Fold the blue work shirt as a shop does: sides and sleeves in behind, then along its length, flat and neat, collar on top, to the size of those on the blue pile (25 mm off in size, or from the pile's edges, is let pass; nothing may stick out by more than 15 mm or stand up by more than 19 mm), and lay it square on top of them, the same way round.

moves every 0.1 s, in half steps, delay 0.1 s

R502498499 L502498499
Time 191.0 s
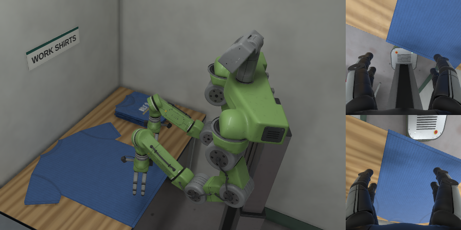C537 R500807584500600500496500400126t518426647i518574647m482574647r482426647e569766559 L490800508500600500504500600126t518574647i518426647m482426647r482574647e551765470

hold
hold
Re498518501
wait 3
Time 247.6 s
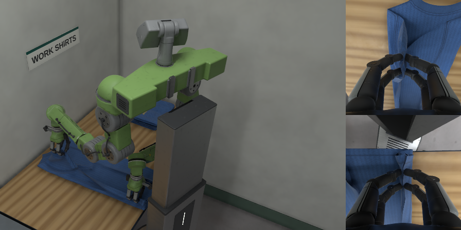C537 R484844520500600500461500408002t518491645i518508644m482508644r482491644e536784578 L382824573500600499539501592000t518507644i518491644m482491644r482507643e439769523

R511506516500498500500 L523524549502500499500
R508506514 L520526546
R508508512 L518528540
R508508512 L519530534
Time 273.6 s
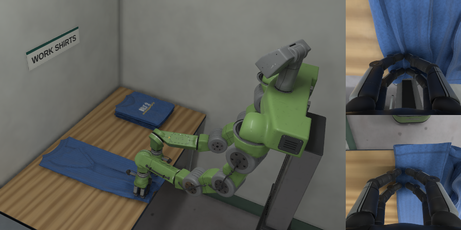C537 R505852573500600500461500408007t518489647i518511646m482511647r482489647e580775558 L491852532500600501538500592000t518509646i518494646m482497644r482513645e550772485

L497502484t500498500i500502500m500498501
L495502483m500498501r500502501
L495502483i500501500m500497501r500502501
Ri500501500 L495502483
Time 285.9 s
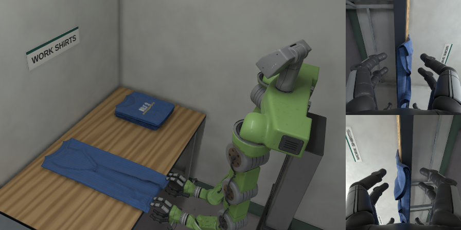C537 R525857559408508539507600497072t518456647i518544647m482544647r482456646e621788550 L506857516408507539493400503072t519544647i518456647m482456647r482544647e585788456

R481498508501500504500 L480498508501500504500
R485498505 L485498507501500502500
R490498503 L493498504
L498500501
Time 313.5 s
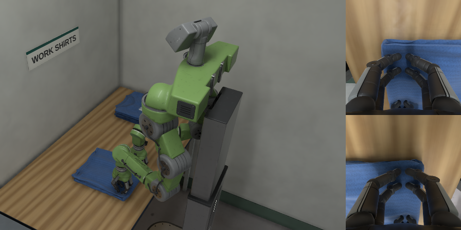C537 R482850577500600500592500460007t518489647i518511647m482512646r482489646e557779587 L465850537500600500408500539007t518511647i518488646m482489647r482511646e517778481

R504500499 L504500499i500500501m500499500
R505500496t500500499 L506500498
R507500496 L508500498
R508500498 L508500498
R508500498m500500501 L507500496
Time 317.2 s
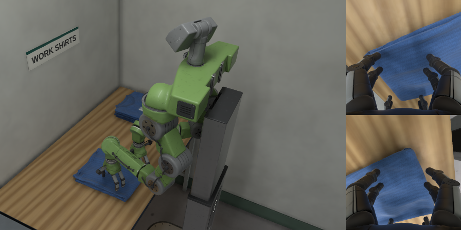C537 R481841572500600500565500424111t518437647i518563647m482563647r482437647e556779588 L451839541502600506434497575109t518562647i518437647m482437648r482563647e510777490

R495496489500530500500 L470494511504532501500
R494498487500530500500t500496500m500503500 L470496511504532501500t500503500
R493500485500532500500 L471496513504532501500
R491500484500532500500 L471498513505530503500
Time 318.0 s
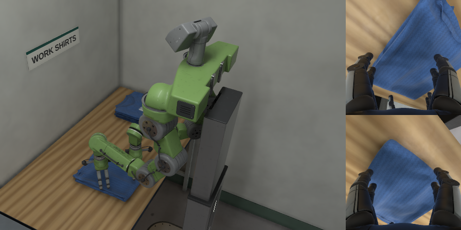C537 R477841566500600500522500403126t518426647i518574646m482574646r482426646e551781587 L437838547504599512478489597126t518574647i518426646m482426647r482574646e498776498

R492500481500530500500 L470500519506530505500
R490500482500530500500 L472500519506530505500
R493500483500530500500 L478502517506528505500
R495500485498528501500 L481502514507528502500
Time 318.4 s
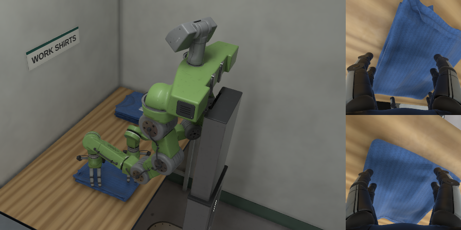C537 R475841562500600501499501400126t518426647i518574646m482574646r482426646e547782586 L430838552505599515501485599126t518574647i518426646m482426647r482574646e492776502

R496500487498526501500 L483502513507528502500
R497502489500526500500 L485502513505526503500
R497502490500524500500 L491504511503524503500
R498500492500524500500 L494504508505522503500
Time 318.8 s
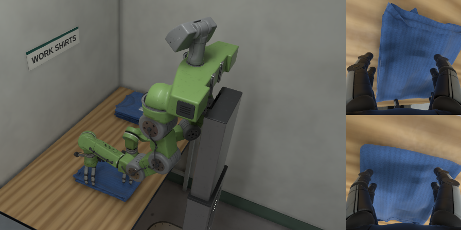C537 R474841559500600500478500402126t518426647i518574646m482574646r482426646e546782586 L427839555507598517522482596126t518574647i518426646m482426647r482574646e488775504

R501500496500522500500 L498502507505522503500
R501504498501520502500 L499506504505520503500
R499516498501514502500 L501522504502512501500
R501524498498508501500 L503532503501504502500
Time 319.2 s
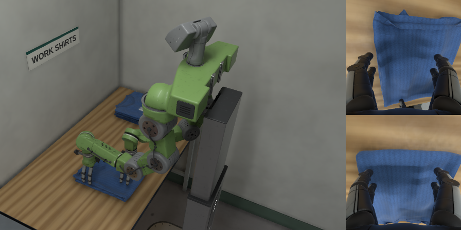C537 R473842558500600501463501407126t518426647i518574646m482574646r482426646e545783586 L426841557509598519537479590126t518574647i518426646m482426647r482574646e486775505

R502518499 L502522501
L502508501
hold
hold
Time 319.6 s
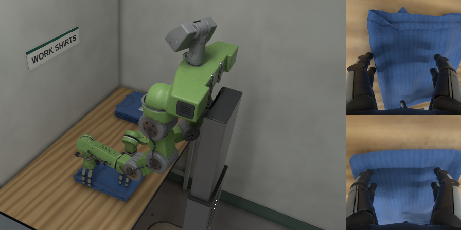C537 R473845558500600500461500408126t518426647i518574646m482574646r482426646e545783586 L426846557508598519538479590126t518574647i518426646m482426647r482574646e486776505

hold
hold
R502504499
R502506499 L502500501
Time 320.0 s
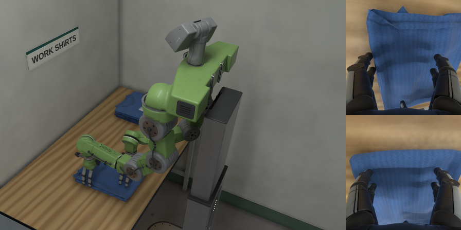C537 R473846558500600500461500408126t518426647i518574646m482574646r482426646e545783586 L426845557508598519538479590126t518574647i518426646m482426647r482574646e487776505

R502510499 L504502505
R502512499 L506504505
R502512499 L505504503
R502512499502500499500 L503504503
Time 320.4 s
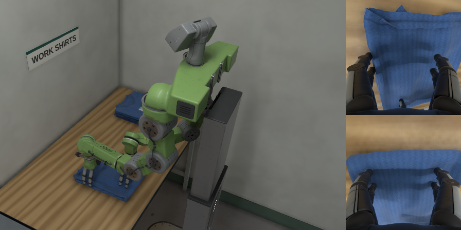C537 R473848558500600500461500408126t518426647i518574646m482574646r482426646e545784586 L427846558508598519538479590126t518574647i518426646m482426647r482574646e487776505

R502510501 L501504504
R502508501 L501504502
R502504499
hold
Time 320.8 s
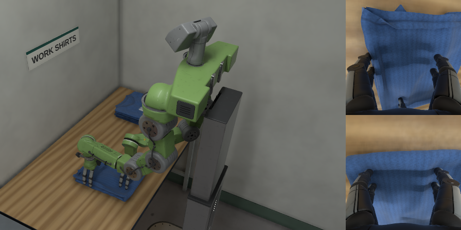C537 R473850558500600501461501408126t518426647i518574646m482574646r482426646e545784586 L427847558508598519538479590126t518574647i518426646m482426647r482574646e486776506

hold
Rm500499500
L502502499
Ri500500501 L502504499
L502504499
Rm500500501 L502506499
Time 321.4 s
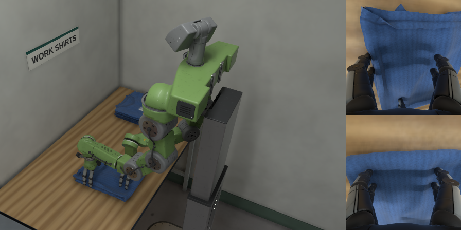C537 R473850558500600501461501408126t518426647i518575646m482574646r482426646e545784586 L427848558508598519538479590126t518574647i518426646m482426647r482574646e486776506

L502506499
Ri500499500 L502506499
L502506499
Rm500499500 Lm500501500
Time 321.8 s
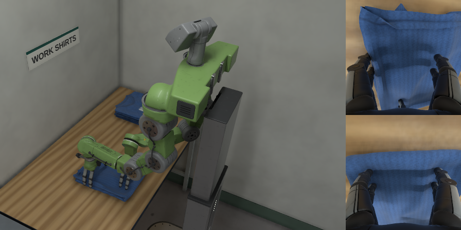C537 R473850558500600501461501408126t518426647i518574647m482574647r482426646e545784586 L426849558508598519538480590126t518574647i518426646m482425646r482574646e486776506

hold
L504504499i500500501
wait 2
Lm500502501
hold
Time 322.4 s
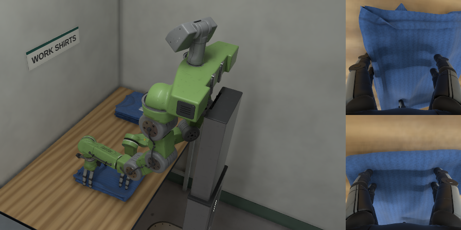C537 R473850558500600501461501408126t518426647i518574647m482574647r482426646e545784586 L426849558507598518538480590126t518574647i518425647m482426646r482574646e486776506

Li500502501
hold
R502500499
R504500499 L504504499i500503501m500502502
R506500498i500500499 Li500503500
R508500498
R508500498
R508500498
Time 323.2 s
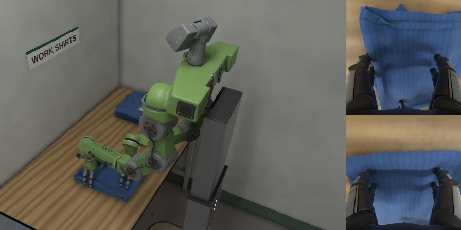C537 R474850558500600501461501408126t518426647i518574646m482574647r482426646e546784586 L426849558507598518538481591126t518574647i518427647m482425647r482574646e486776506

R509500495
R509500495i500499501 Lm500503500
R508500498 L504506499504502499500i500499500
R508500498m500500499
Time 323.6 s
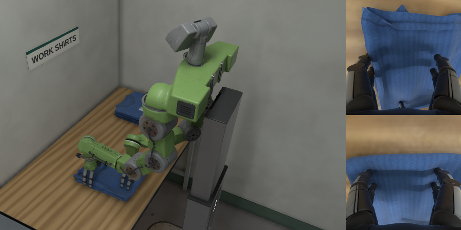C537 R476850557500600501461501408126t518426647i518574646m482574647r482426646e547784586 L427849558508598518538481590126t518574647i518427647m482426647r482574646e486776506

R507500496 L502504499m500503501
hold
hold
hold
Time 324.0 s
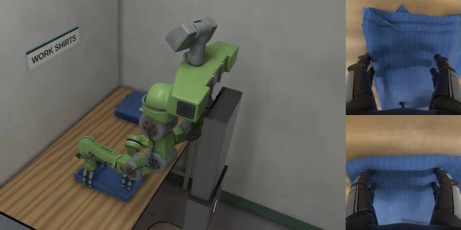C537 R477850557500600501461501408126t518426647i518574646m482574646r482426646e547784587 L426849558508598518538480590126t518574647i518426646m482426646r482574646e486776506

Rm500500501
Lm500504502
Rt500499500
Li500500501
hold
Lm500504502
Ri500500501 L504502499
Rt501501500 L504498499504500499500i500501500
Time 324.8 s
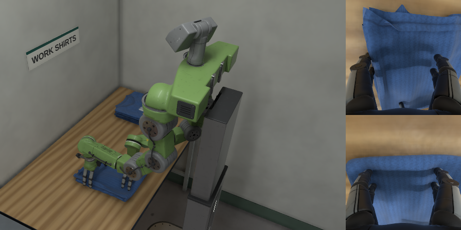C537 R477850557500600501461501408126t518425647i518574647m482574647r482426646e547784587 L427849558508598518538480590126t518574647i518425647m482426647r482574646e486776506

Rt501501499 L502494499
L502492499
R502502499 L504490499504500499500m500502501
L505492503
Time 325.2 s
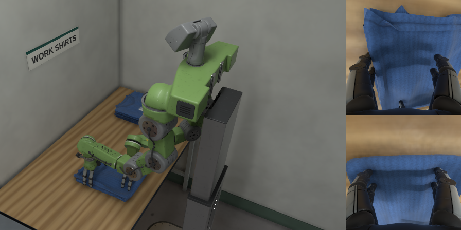C537 R477850557500600501461501408126t519426646i518574647m482574647r482426646e547784587 L427848558509598520538478590126t518574647i518426647m482429648r482574646e486776505

R502502499498498501500i500500499 L504496507m500498499
L505498509
R502502499500500500500t499501501i500500499 L504500507m500497499
L503504503
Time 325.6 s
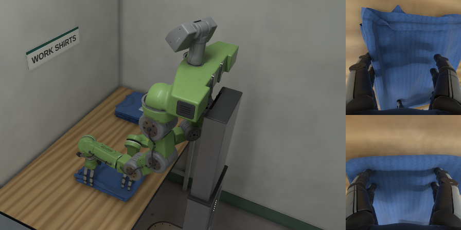C537 R477850557500600500461500408126t519426646i518574646m482574647r482426646e547784587 L427847560509598520538478590126t518574647i518426647m482427647r482574646e486776506

L502504501
Ri500499500 L502502499
Lm500501500
Rr500500501
Rt500500501
Ri500499501m500500499
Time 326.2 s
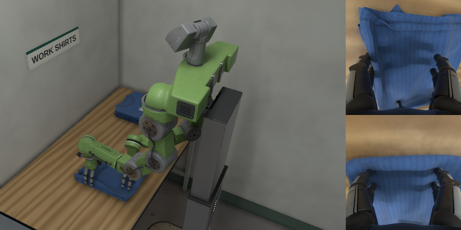C537 R477851557500600500461500408126t518426646i518574646m482574647r482425647e547784587 L428848560509598520538478590126t518574647i518426647m482426647r482574646e486776506

L502502499
L502506499
Rt500501500 L502506499
L502506499
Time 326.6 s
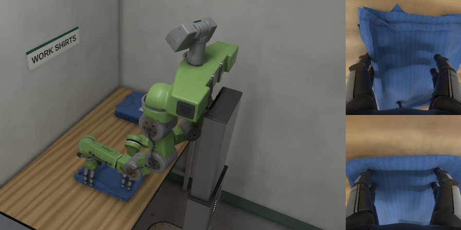C537 R477850557500600500461500408126t518426647i518574647m482574646r482426647e547784587 L427849560509598520538478590126t518574647i518426647m482426647r482574646e486776506

L502508499i500500499
Rm500500501r500501500 L502506499
Rt501500500r500501499 L502504499502500499500
Li500499500
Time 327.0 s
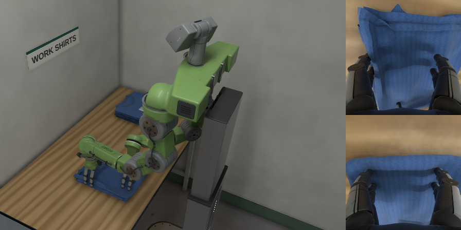C537 R477850557500600500461500408126t518426647i518574647m482574646r482426647e547784587 L427849560508598519538479590126t518574647i518426646m482426646r482574646e486776506

Rr500500499
L504506499
hold
hold
R504502499
